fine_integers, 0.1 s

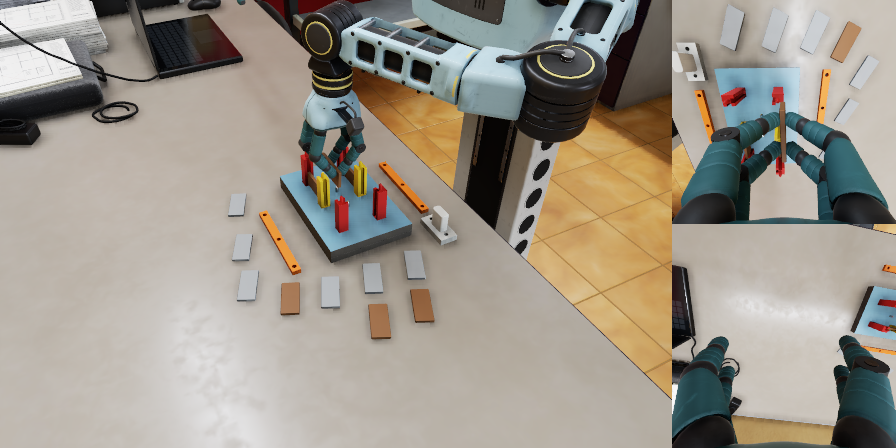R 382 -361 313, 0 0 -100, 0 100 0, 112, tips 19 -66 131, 19 66 131, -19 66 131, -19 -66 131. L 452 72 157, 3 -1 -100, 98 -19 4, 1, tips 19 7 131, 19 -10 130, -19 -9 131, -19 8 131. Camera 870 690 680, -42 -62 -66, -82 58 -2
38208,-36109,31251,-14,-31403,-27,11170,1857,-6588,13114,1857,6571,13121,-1857,6571,13121,-1857,-6575,13119,45233,7161,15741,24024,19732,250,65,1872,685,13051,1857,-1000,13024,-1857,-852,13100,-1857,833,13062

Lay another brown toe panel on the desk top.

38207,-36032,31285,-14,-31416,7,11170,1857,-6583,13117,1857,6567,13123,-1857,6567,13123,-1857,-6567,13123,48382,11476,14602,23974,18159,1019,1,1871,-293,12625,1857,430,12308,-1857,771,12274,-1857,-646,12372
